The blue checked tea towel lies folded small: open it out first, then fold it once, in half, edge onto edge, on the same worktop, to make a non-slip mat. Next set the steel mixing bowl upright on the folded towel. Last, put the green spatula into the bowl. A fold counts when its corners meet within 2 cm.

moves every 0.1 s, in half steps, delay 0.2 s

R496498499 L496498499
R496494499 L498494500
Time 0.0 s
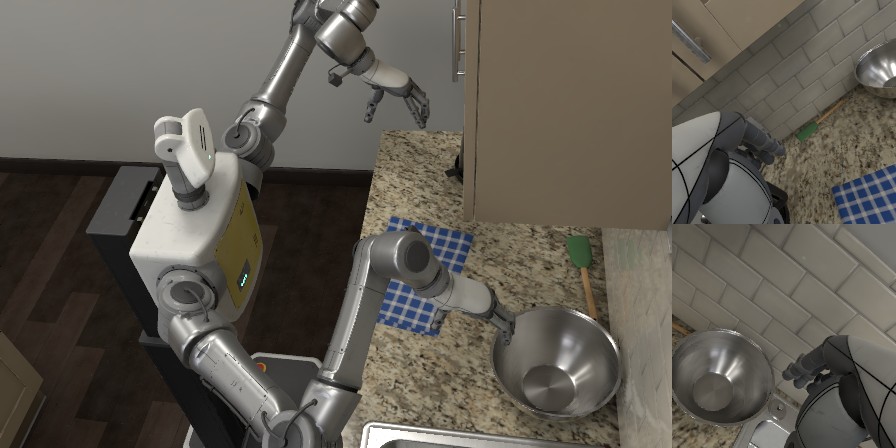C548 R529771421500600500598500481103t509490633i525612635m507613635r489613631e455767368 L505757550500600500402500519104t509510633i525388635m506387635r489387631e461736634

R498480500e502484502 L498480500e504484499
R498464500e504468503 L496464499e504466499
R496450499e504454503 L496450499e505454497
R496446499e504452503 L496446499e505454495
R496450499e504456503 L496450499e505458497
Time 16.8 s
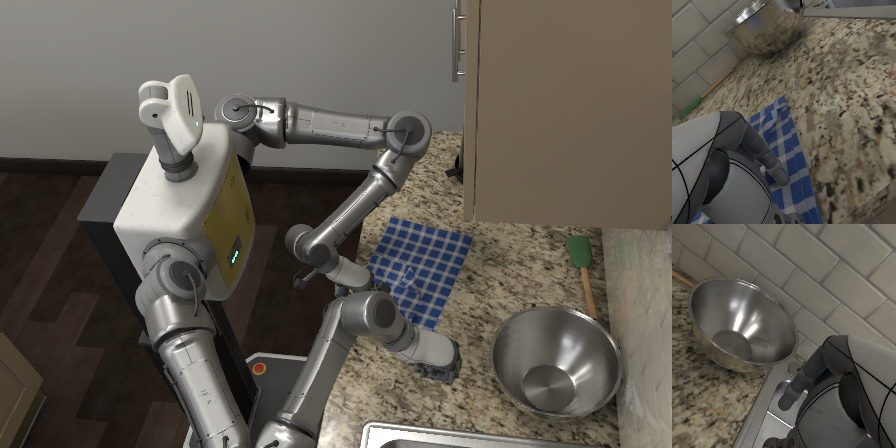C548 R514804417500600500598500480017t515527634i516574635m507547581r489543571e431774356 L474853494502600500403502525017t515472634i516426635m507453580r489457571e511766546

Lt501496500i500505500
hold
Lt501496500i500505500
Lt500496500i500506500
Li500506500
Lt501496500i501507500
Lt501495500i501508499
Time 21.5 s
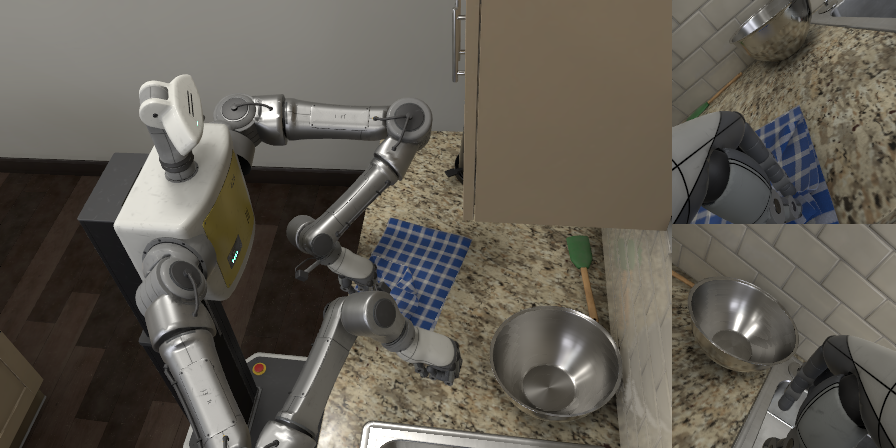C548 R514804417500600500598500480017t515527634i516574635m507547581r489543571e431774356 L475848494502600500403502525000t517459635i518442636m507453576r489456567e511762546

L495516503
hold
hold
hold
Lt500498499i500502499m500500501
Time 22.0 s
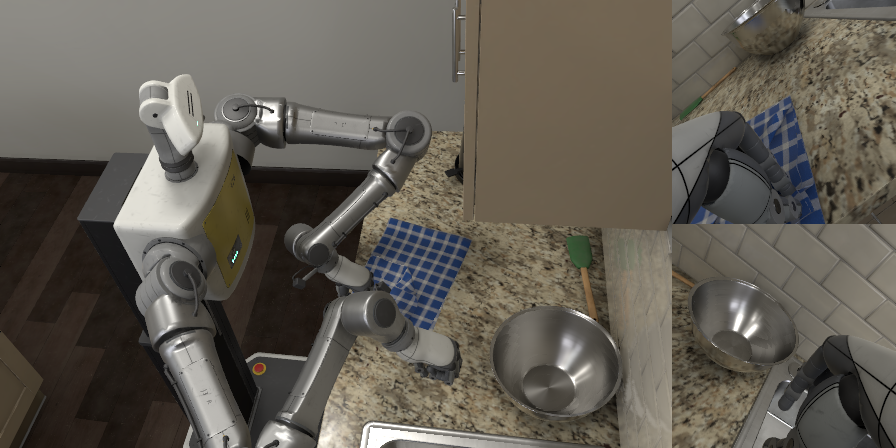C548 R514804417500600500598500480017t515527634i516574635m507547581r489543571e431774356 L474852494502600500403502525000t517459635i518442636m507453576r489456568e511766545

Lt499505500i499494500m500500502r500501501
Lt498513500i499486500m500500503r500501503
Lt498515500i499484499m500500503
Lt498514499i499484499
Lt499510499i499488499
Lt499507500
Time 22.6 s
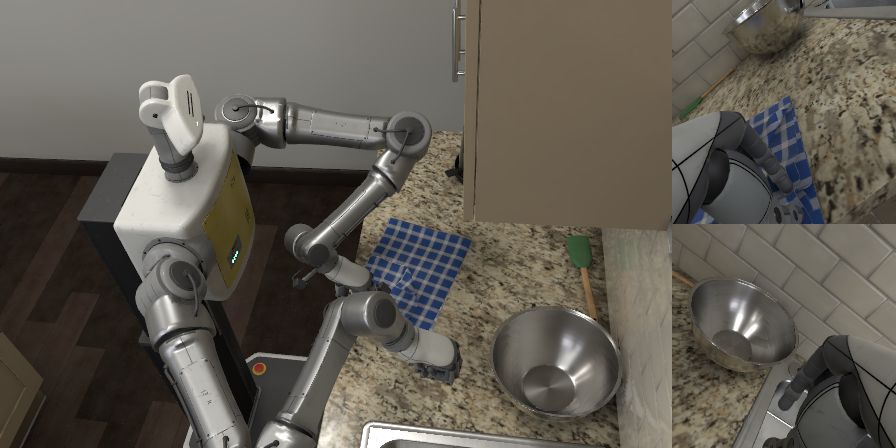C548 R514804417500600500598500480017t515527634i516574635m507547581r489543571e431774356 L474852494502600500403502525013t515471634i517429635m507453580r489457571e511766545

Lt499503500i499499500
Lt501488499i501508499m500500499r500500499
Lt503471493i503524494m500500497r500500497
Lt505459485i506536487m500500496
L500500502t503467486i504529488r500500497
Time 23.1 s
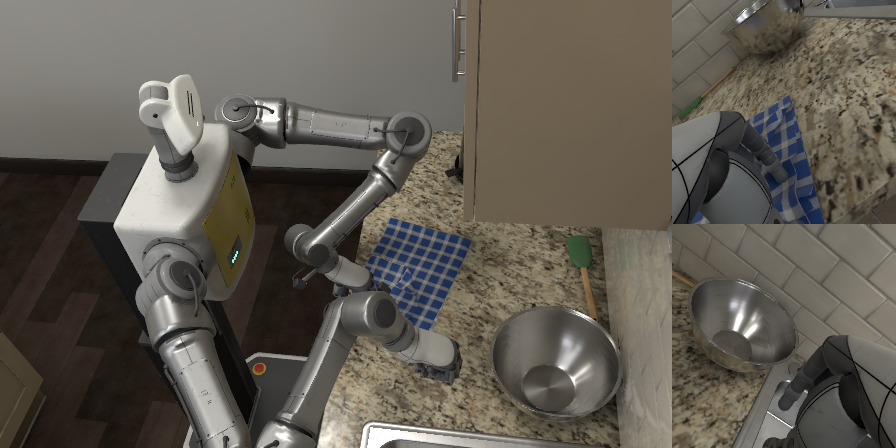C548 R514804417500600500598500480017t515527634i516574635m507547581r489543571e431774356 L474853494502600500403502525016t515472633i517425634m507453580r489457571e511766546

Lt501483494i503515495m500500497r500500497
Lt500490497i502508498m500500497r500500497
Lt499498500i498502500m500500497r500500497
Lt499501501i499500501m500500497r500499497
Lt498503502i498497502m500500497r500499497
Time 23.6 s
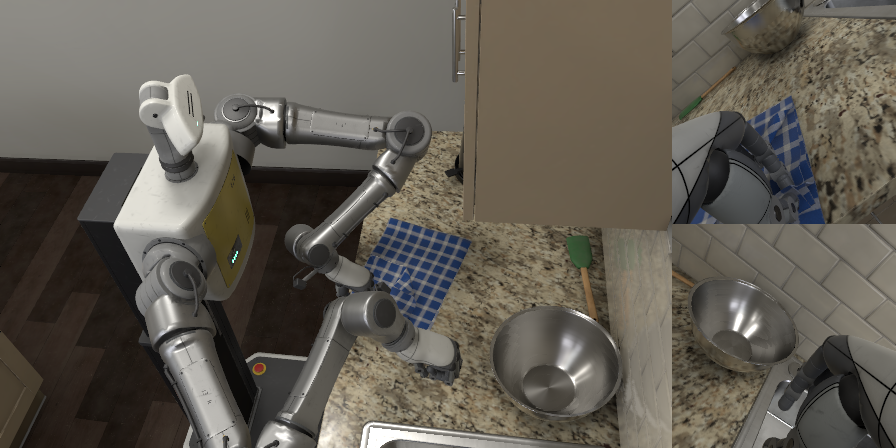C548 R514804417500600500598500480017t515527634i516574635m507547581r489543571e431774356 L474853494502600500403502525000t518456630i519439632m507453574r489457566e511766546

Lt499504502i499496502m500500497
Lm500499498r500499499
Lt499502501m500499501r500499501
Li499498501m500500503r500500502
Lt499502501i499498501m500501504r500501503
Lt499503501i499498501m500500502r500501503
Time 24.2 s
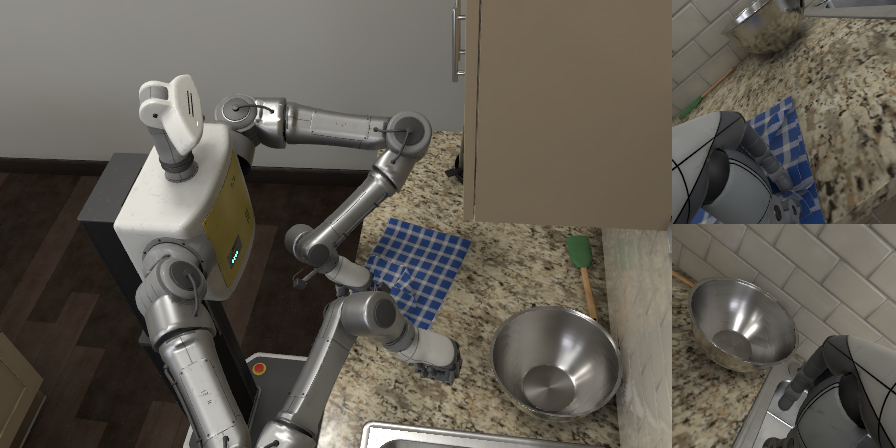C548 R514804417500600500598500480017t515527634i516574635m507547581r489543571e431774356 L474853494502600500403502525001t517460633i517435634m507452571r489455563e511766546

L497498504t499507501i500495500m500501503r500501504
L497496504t498511500i499492500m500500506r500501505
L500496502t498511500i499492500r500500505
L500496502t499508500m500500502r500500503
L498494502m499500502
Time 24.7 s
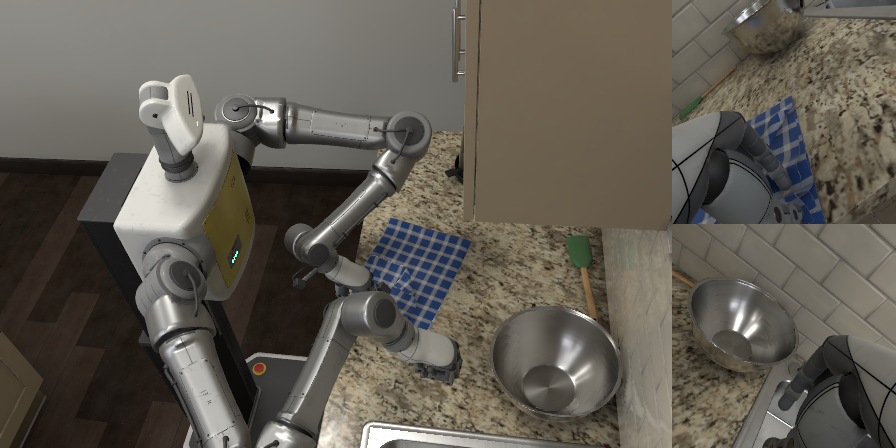C548 R514804417500600500598500480017t515527634i516574635m507547581r489543571e431774356 L474852494502600500403502525012t515469634i516428635m507453578r489457569e511766546

Lt500501500
L498494502
L498494502
L500492502
L500486502
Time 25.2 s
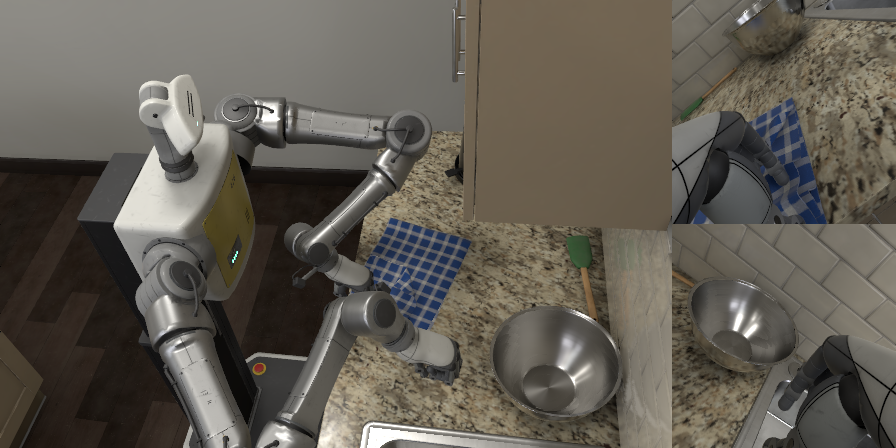C548 R514804417500600500598500480017t515527634i516574635m507547581r489543571e431774356 L474851494502600500403502525019t515474634i516424635m506453580r489457571e511765545

L497478504
L497472504
L498470502
L498476502
hold
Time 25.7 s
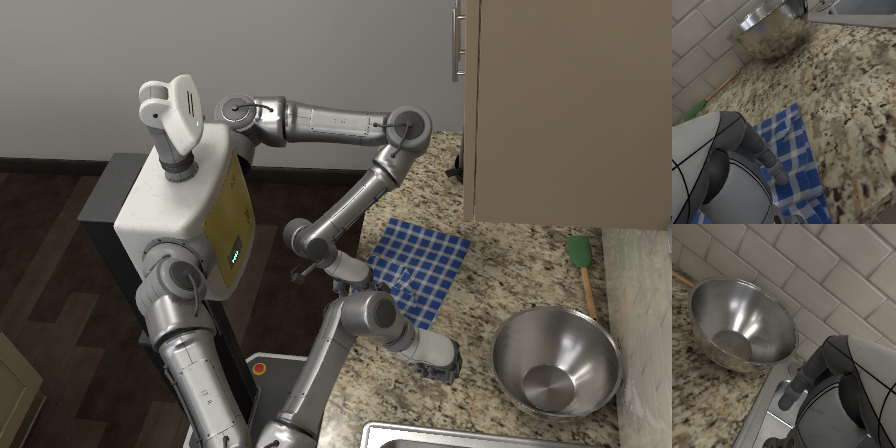C548 R514804417500600500598500480017t515527634i516574635m507547581r489543571e431774356 L474846494502600500403502525019t515474634i516424635m506453580r489457571e511760546

hold
hold
hold
L520498492500506500500t500499500i500501500
L540500484500512500500
L547506481500516500500t501490498i502510498m500500499r500500499
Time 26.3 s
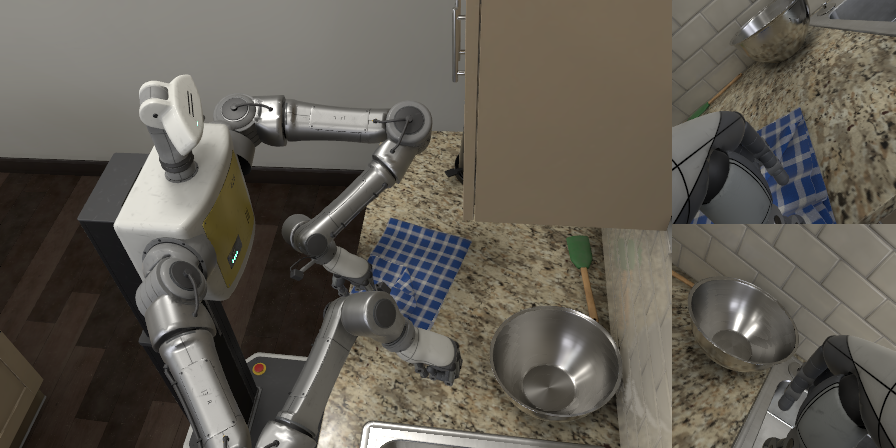C548 R514804417500600500598500480017t515527634i516574635m507547581r489543571e431774356 L474844494502600500403502526019t515474634i516424635m506453580r489457571e512758547

L538512485500514500500t500499500i500501500m500499500r500500501
L522520492i499500500r500500501
L509528498t500487497i501512497m500500499r500500499
L500532502498500500500t500501501i500499501m500501500r500500499
L497528504t500496499i501504499
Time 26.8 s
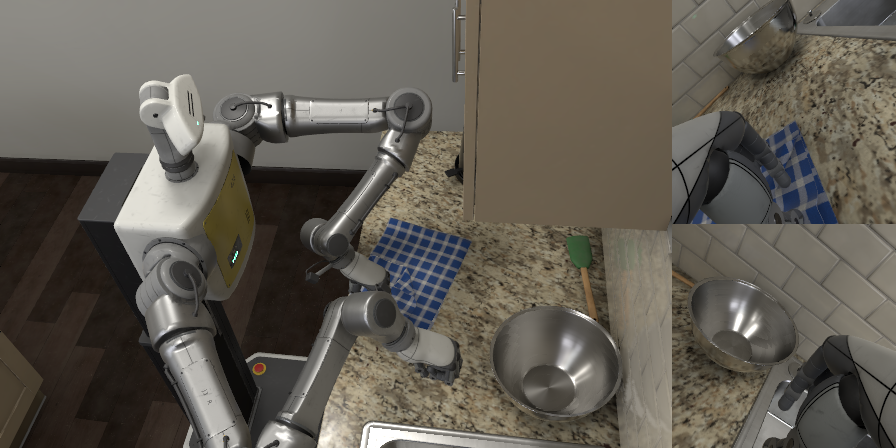C548 R514804417500600500598500480017t515527634i516574635m507547581r489543571e431774356 L483848490502600500406501535015t515471634i516427635m506453580r489457572e512756551

L497516504t499507502i499494502m500500501r500500501
L498504502
Lt499505501i499496501
hold
Lt499504501i499497501
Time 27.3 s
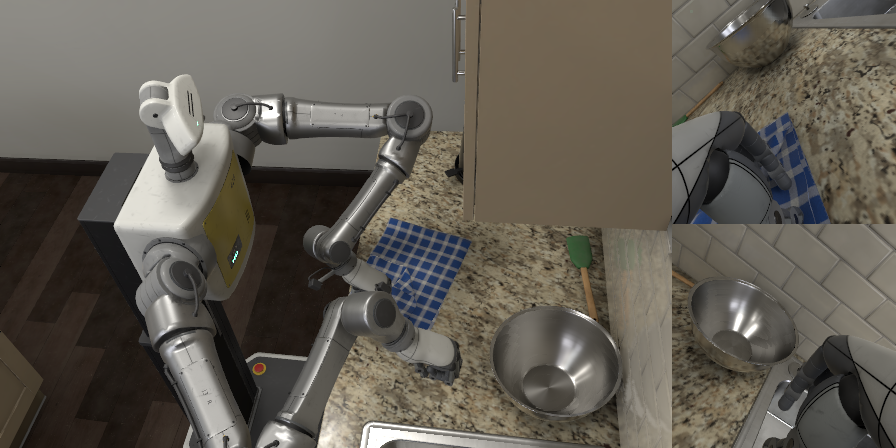C548 R514804417500600500598500480017t515527634i516574635m507547581r489543571e431774356 L483853490502600500406502535011t515469634i517430635m507453580r489457571e512759551

hold
Lt500500501i499500500
Lt501496500i500504499
Lt501495500i501506500
Lt501495500
Lt501495500i501505500
Lt501495500i500507500
Lt501495500
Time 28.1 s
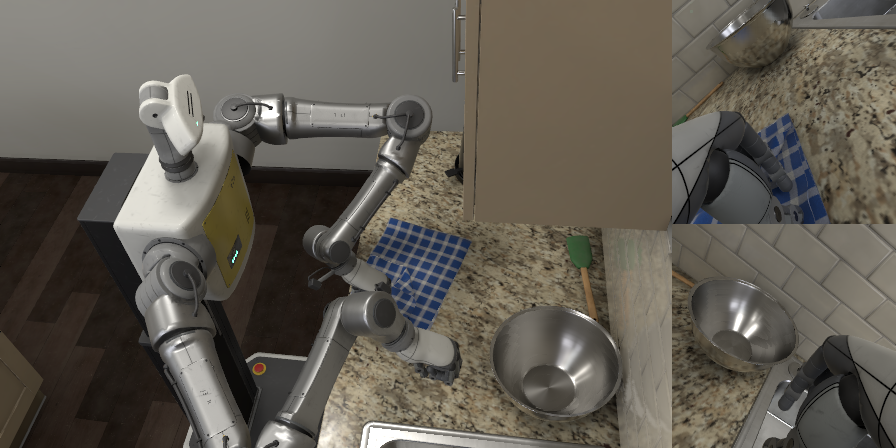C548 R514804417500600500598500480017t515527634i516574635m507547581r489543571e431774356 L483852490502600500406502535005t516465635i517434636m507453580r489457571e512759551

Lt501494499i501508499
Lt501493500i501509499
Lt501493500i501508499
Lt501497499i501507498
Lt501495499i501504499
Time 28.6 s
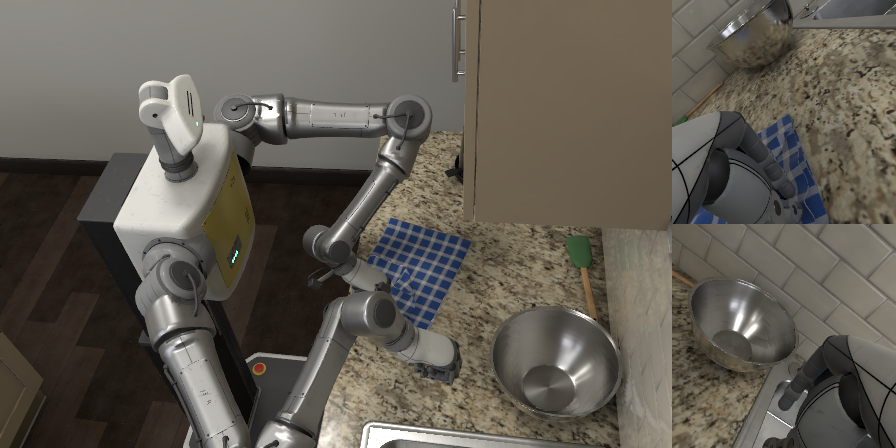C548 R514804417500600500598500480017t515527634i516574635m507547581r489543571e431774356 L483852490502600500406502535000t517460636i518442636m507453580r489457571e512759551

Lt501491497i501507498m500500498r500500498
Lt501491498m500500496r500500497
Lr500500497
Lm500500497r500500497
Lm500500497r500500497
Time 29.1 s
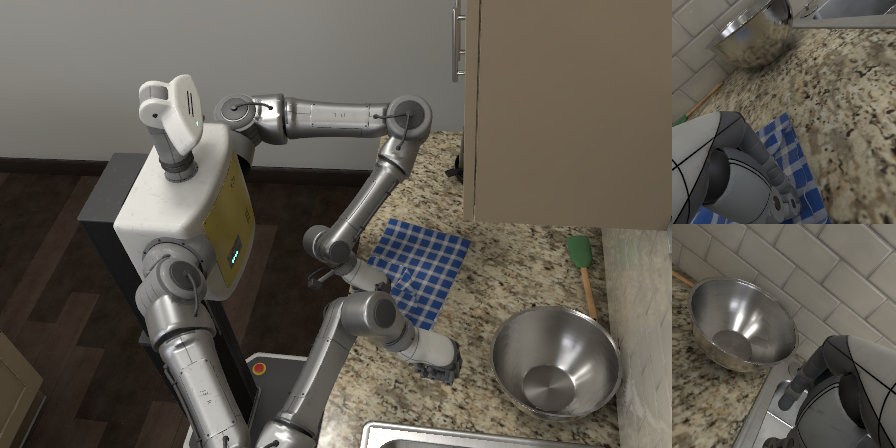C548 R514804417500600500598500480017t515527634i516574635m507547581r489543571e431774356 L483852490502600500406502535000t517457635i518446635m507453577r489456569e512759551

Lm500500497r500500497
Lm500500497r500499497
Lm500499498
Lm500499498
Lr500499499
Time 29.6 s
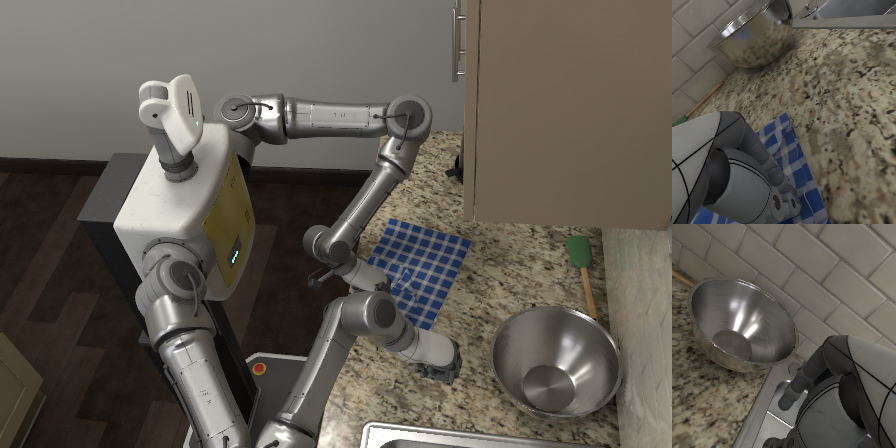C548 R514804417500600500598500480017t515527634i516574635m507547581r489543571e431774356 L483852490502600500406502535000t517457635i518445635m507452572r489455564e512759551

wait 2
L504484503
L509468506t501493498i501506498
L513456507t501493498m500500501r500500501
L513456509t501493498
L513458507t501493498
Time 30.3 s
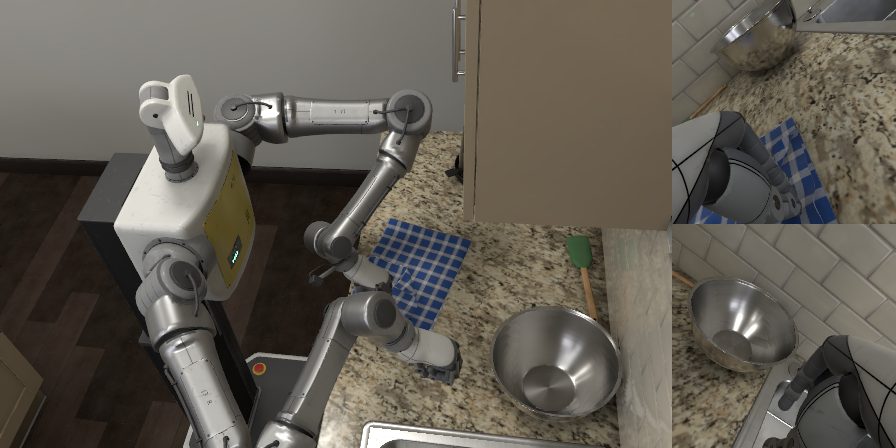C548 R514804417500600500598500480017t515527634i516574635m507547581r489543571e431774356 L485847490502600500406502535000t517457635i518445635m507452572r489455563e512754553

L511464506t501494498i501504499m500500501r500501501
L505478505t501494498
L502492502m500501501r500501501
Lm500501501r500500501
hold
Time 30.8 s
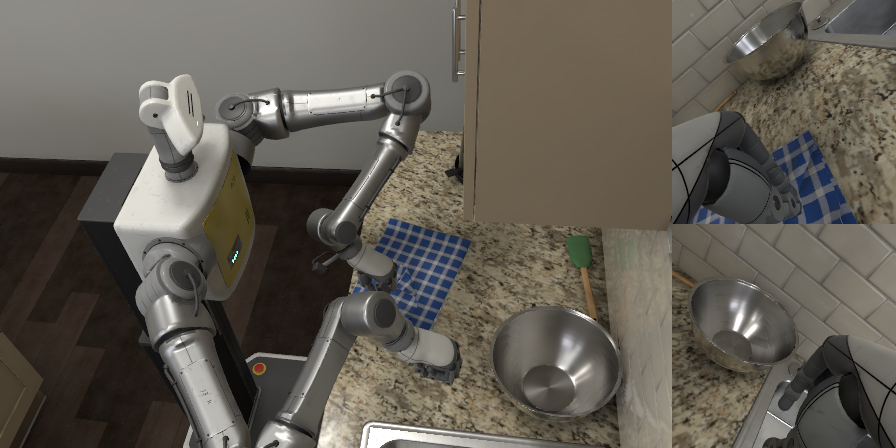C548 R514804417500600500598500480017t515527634i516574635m507547581r489543571e431774356 L488840491502600500406502535000t517457635i518445636m507452573r489456565e512746556

Lt501495498m500500501
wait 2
L518498524500492500500i500503499
L542498547500486500500t500500499i500497500m500500501r500500501
L558498567500480500500t498510500i498486501m500500504r500501504
L563498572500476500500t497516499i498478501m500500505r500501505
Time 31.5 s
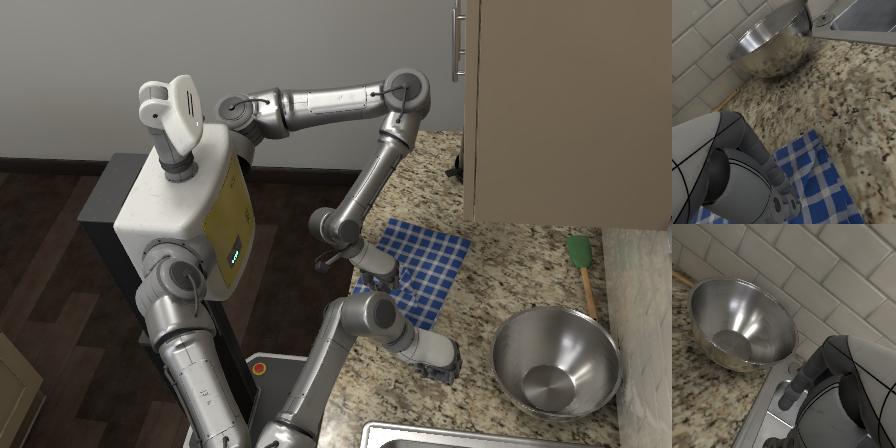C548 R514804417500600500598500480017t515527634i516574635m507547581r489543571e431774356 L492840495502600500405502530000t517458634i518445635m507453575r489455566e512745561

L557498562500478500500t498515500i498478501m500500504r500501504
L544498547500484500500i499489499m500500502
L524498525500492498500
L506498509i500501499
hold
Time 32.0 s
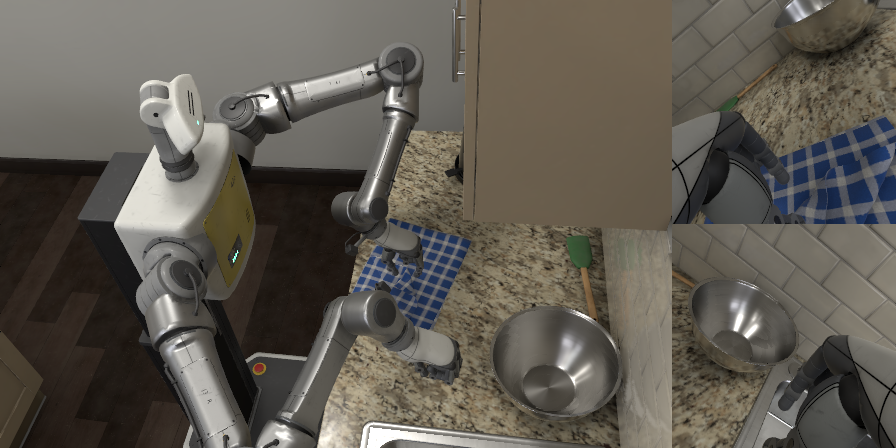C548 R514804418500600500598500480017t515527634i516574635m507547581r489543571e431774356 L505840509502600500401502515020t514474634i516423636m507453580r489457571e510742577

Lt500499500
L498502502500496500500
L497518504499484504500
L495536505501474506500
L497542504501478506500
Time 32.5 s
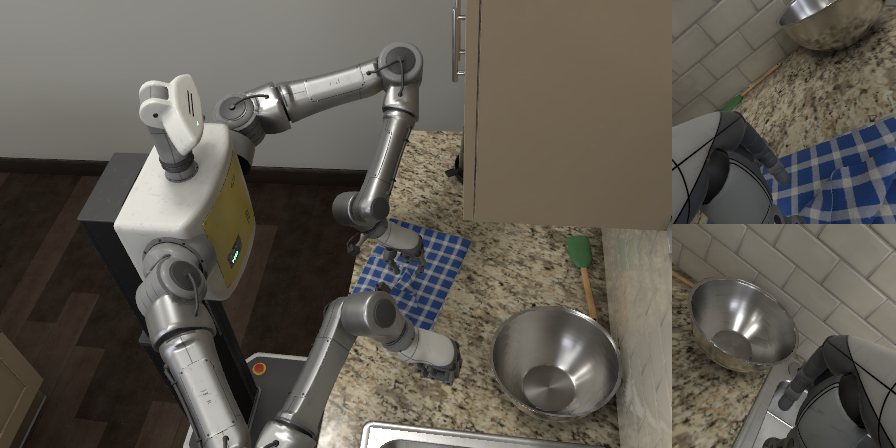C548 R514804417500600500598500480017t515527634i516574635m507547581r489543571e431774356 L504841509501600500401501511019t515474634i517424636m507453580r489457571e510744576

L497540504500486502500
L498534502
L497528504
L497516504
L498506502
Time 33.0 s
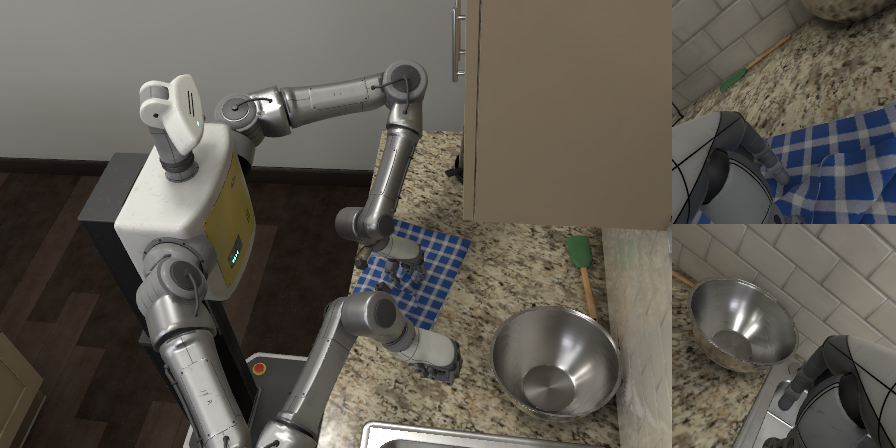C548 R514804417500600500598500480017t515527634i516574635m507547581r489543571e431774356 L504851509498600500400498499019t515474634i517424636m507453580r489457571e511753574

hold
Li500501500
hold
Li500502499
L498502502
Li499501499
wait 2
Lt500497500i500502500
Lt500496500i500503501
Lt501496500
L500500502500500500500t501495500i500504500
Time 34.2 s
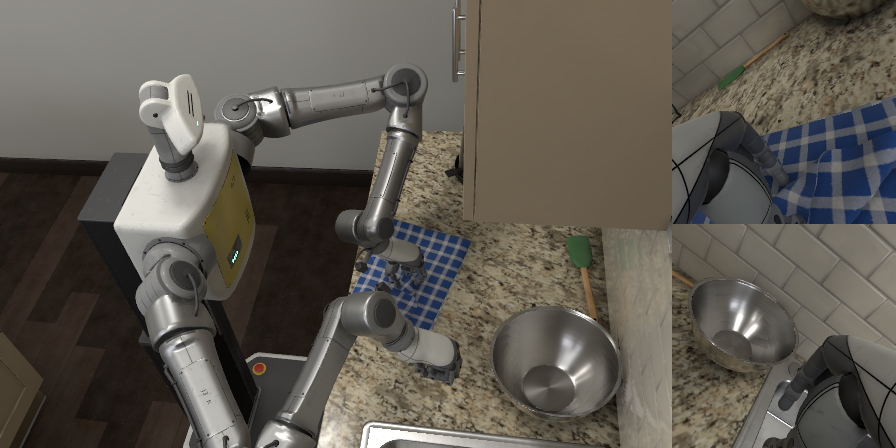C548 R514804417500600500598500480017t515527634i516574635m507547581r489543571e431774356 L504852509498600500400498499017t515473634i516426635m507453580r489457571e511754573

Lt501495500i501507500
hold
Lt501495500i501507500
Lt501495500i501508500
Lt501495500i501508499
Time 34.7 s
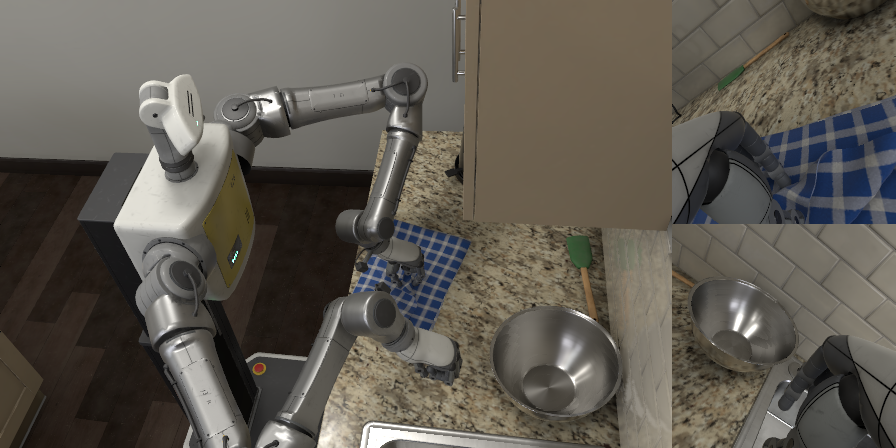C548 R514804417500600500598500480017t515527634i516574635m507547581r489543571e431774356 L504852509498600500400498499010t515469634i517430636m507453580r489457571e511754573

Lt501494500i501509499
Lt501494500i501508499
Lt501494500i500506500
Lt501492499i500506499
Lt502492499i501507498
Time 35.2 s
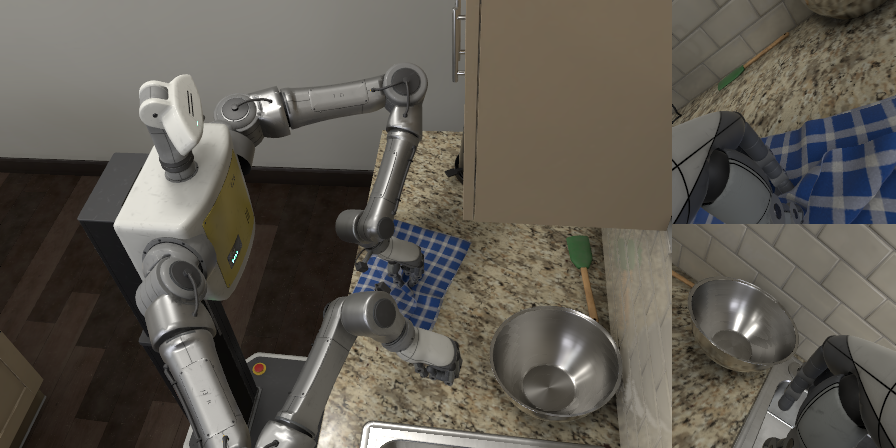C548 R514804417500600500598500480017t515527634i516574635m507547581r489543571e431774356 L504852509498600500400498499000t516463635i518440636m507453580r489457571e511754573

Lt501492499i501507498
Lt501494498i501505499
Lt501489496i501510497m500500498r500499498
Lt502486496i502512496m500500496r500500497
Lt502487496i502510496r500500497
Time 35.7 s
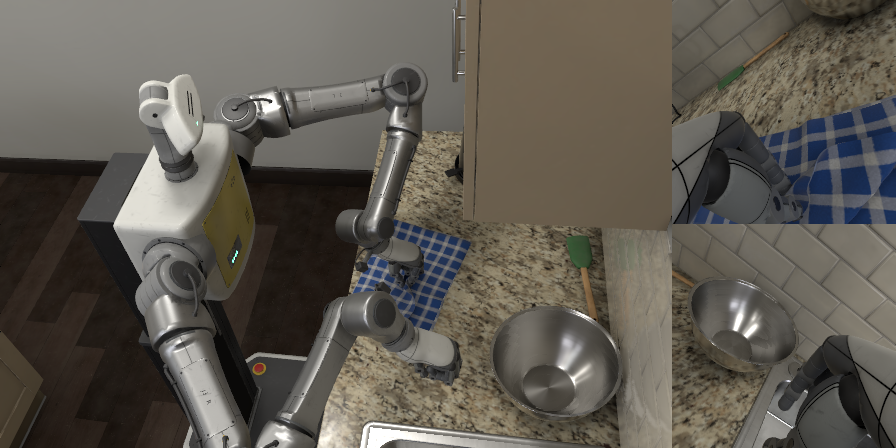C548 R514804417500600500598500480017t515527634i516574635m507547581r489543571e431774356 L504852509498600500400498499000t517461635i518444636m507453580r489457571e511754573

Lt502487497i502509497m500500497r500500497
Lt502487497m500500497r500500497
Lt502487497m500500497r500500497
Lt502488497m500500497r500500497
Lm500500497r500499498
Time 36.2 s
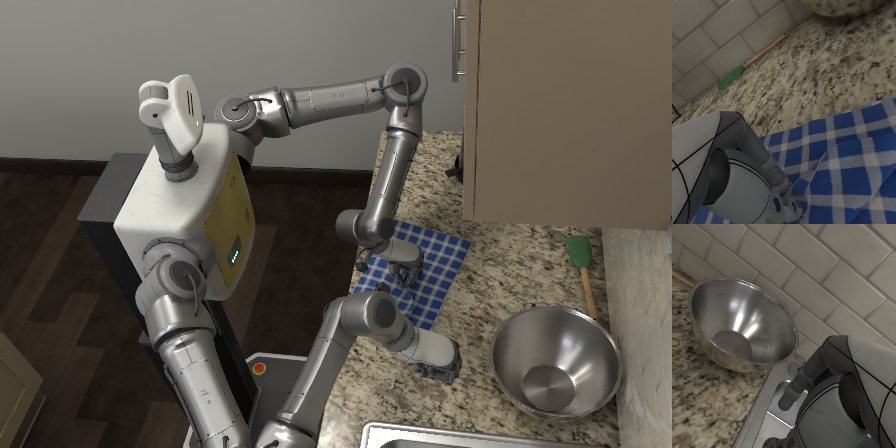C548 R514804417500600500598500480017t515527634i516574635m507547581r489543571e431774356 L504852509498600500400498499000t517460636i519445636m507453574r489456566e511754573

Lm500499498
Lr500498499
hold
Li501509497
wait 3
L502484511r500501501e499480506
L504466519t502490497m500500501
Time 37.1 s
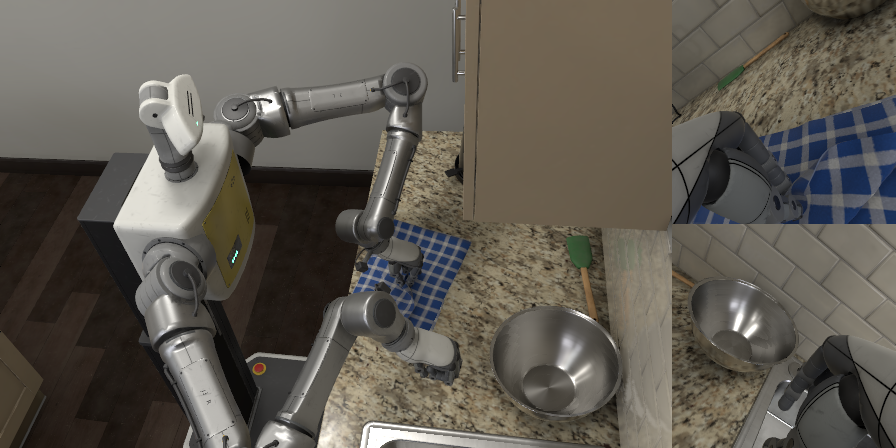C548 R514804417500600500598500480017t515527634i516574635m507547581r489543571e431774356 L504852509498600500400498499000t517460636i519444636m507452571r489454563e511754573

L506454522i500508497
L506452522t501490497
L506454520m500500501r500500501
L505460517
L502476511i501507498
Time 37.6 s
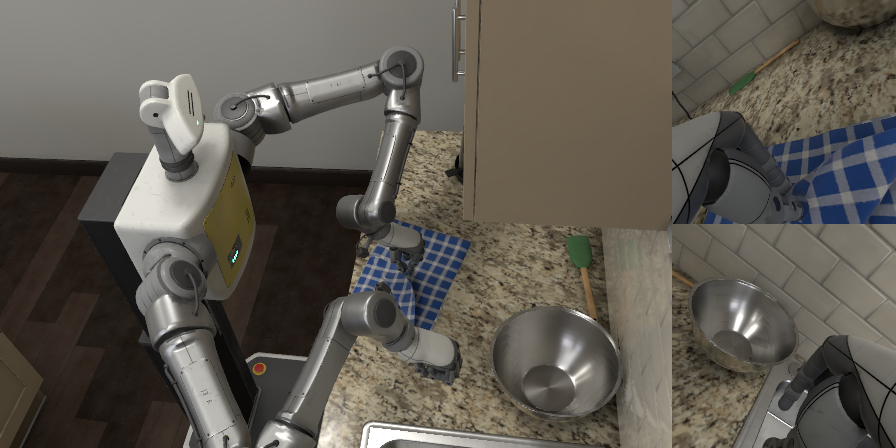C548 R514804417500600500598500480017t515527634i516574635m507547581r489543571e431774356 L506842514499600500400499499000t517461636i518445635m507452572r489455564e510743580

L501490504
L500498502m500501501
hold
hold
hold
hold
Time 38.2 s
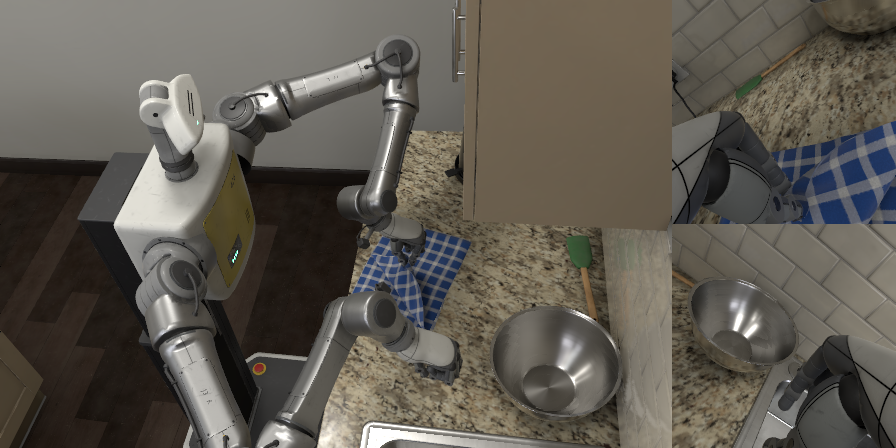C548 R514804417500600500598500480017t515527634i516574635m507547581r489543571e431774356 L507839515498600500400498499000t517460636i518445636m507453573r489455565e509741582

hold
hold
Lr500500501
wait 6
R488510530500502498500 L506492511t502488497i502510497
R476524560 L514486523500502500500t502485496i502512496m500499498r500500498
R467534583 L520480533500504500500t502485496m500500497r500499497
R465538595498502500500 L523478539498504498500t502485496m500500497
R462540600 L526476542498506498500t502485496m500500497r500499497
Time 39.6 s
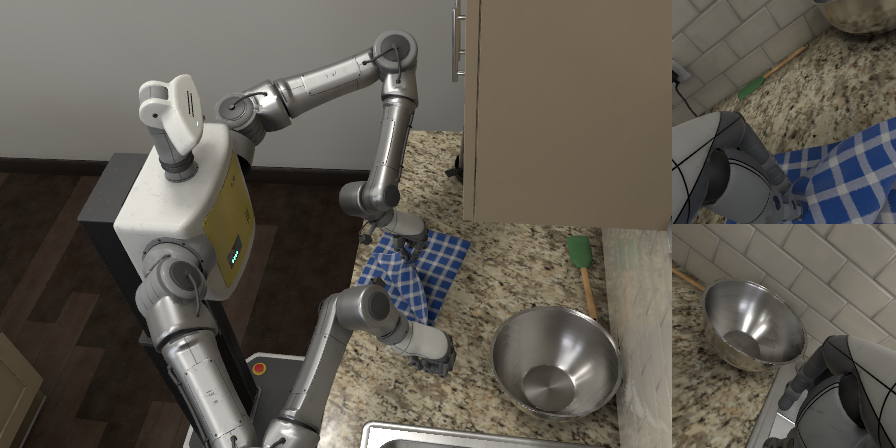C548 R510809427501600500598499479017t515527634i516574635m507547581r489543571e436780360 L509837518498600500400498501000t517460636i518444636m507452572r489455564e507738587

R462540600500502500500 L528474542500506498500t502485495
R462540598500504500500e560554569 L528476542500504498500t502485495m500499498
R462542596e558552575 L526478544500504500500t502486495
R462540596500502500500e553554582 L527482546500504500500t502485496
R460540596500502500500e546552585 L529486549t502485496
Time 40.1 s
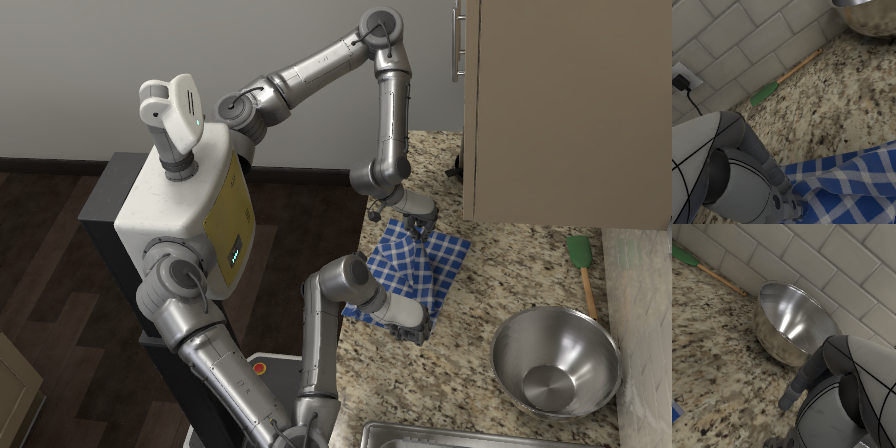C548 R501819453502600500597498476017t515527634i516574635m507547581r489543571e451795377 L517831529500600500400500505000t517460636i518444636m507452568r489454561e499730601

R456540595e552522578 L529492549t502485496
R451542592500502500500e568474567 L527496548t502485495
R442540584e579440563 L525498548t502485495
R435540579e580432571 L525498546t502485495r500499499
R430540574e574434586 L522500543t502485496
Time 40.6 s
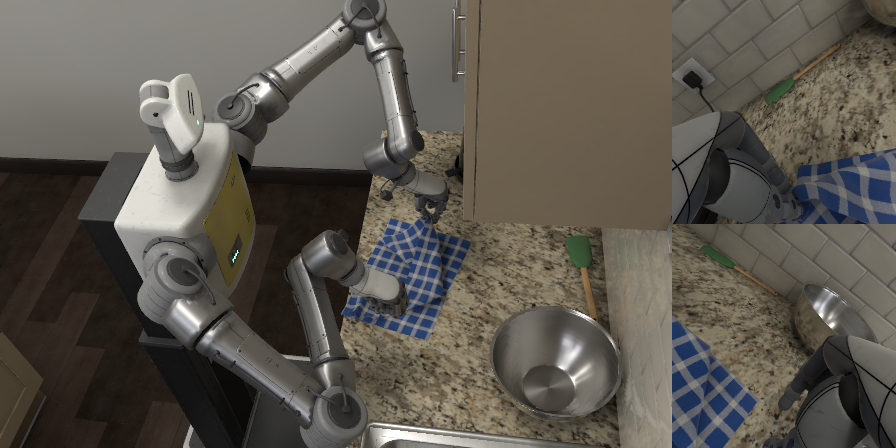C548 R490830477503600500597497475017t515527634i516574635m507547581r489543571e467796397 L525829542500600500400500506000t517460636i518444636m507452568r489454561e491727613

R431540568e565442595 L517500536t502485496
R441536551e544462584 L513500527t502485496
R454530536e528478563 L510498520500500498500t502485495
R472518517e514488533 L504498509t502485495
Re504494509 Lt502485495
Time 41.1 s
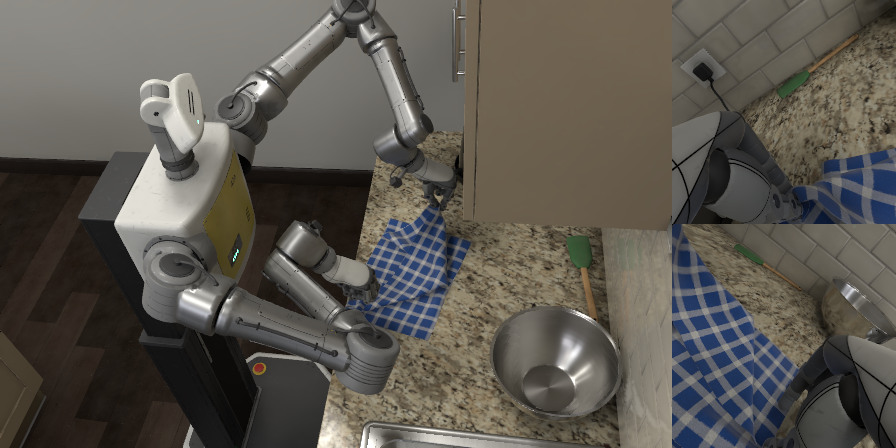C548 R474841493503600499597497475017t515527634i516574635m507547581r489543571e482785419 L530830551500600500400500506000t517460636i518444636m507452568r489453560e485727619

Lt502485496
Lt502485496
Lt502485496
Lt502485495
Lt502485495
